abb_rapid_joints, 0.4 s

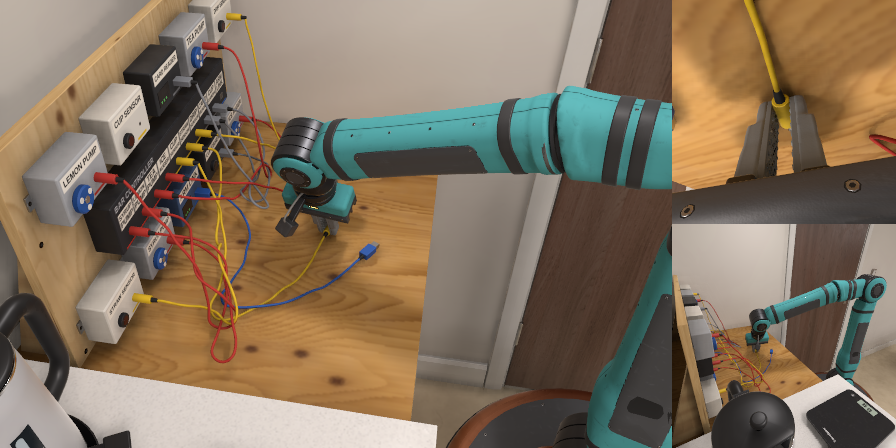R joints 40 -5 116 -24 67 91, 422 -407 18, -19 -32 -93, 86 -52 0, 11. Camera 555 428 738, -13 -75 -65, -98 18 -1
MoveAbsJ [39.7,-4.7,116.3,-23.7,66.6,90.5], vmax, fine, tool0;
g_MoveTo 11.4;

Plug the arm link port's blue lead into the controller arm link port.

MoveAbsJ [39.7,-4.6,116.3,-23.7,66.8,91.0], vmax, fine, tool0;
g_MoveTo 28.4;
